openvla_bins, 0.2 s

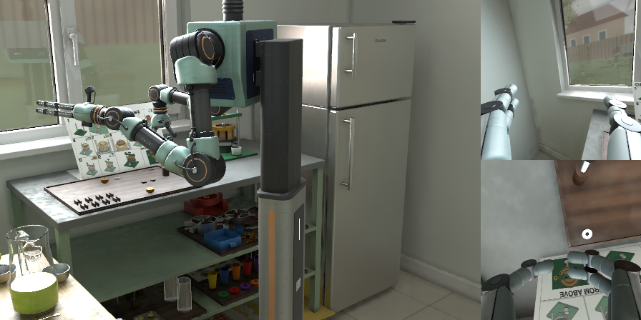R -340 -58 2376, 2 97 25, -87 14 -48, 18, tips 0 -18 128, 12 17 129, -12 16 129. L -573 -165 1717, -91 -18 38, 40 -7 91, 126, tips 0 75 145, 12 -74 147, -12 -74 147. Base. Camera 650, -1 -97 -26

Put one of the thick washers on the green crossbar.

112 149 116 128 104 123 48 128 128 128 128 128 128 128 128 128 128 128 128 128 128 128 255 128 128 128 128 128 128 128 128 128 128 128 128
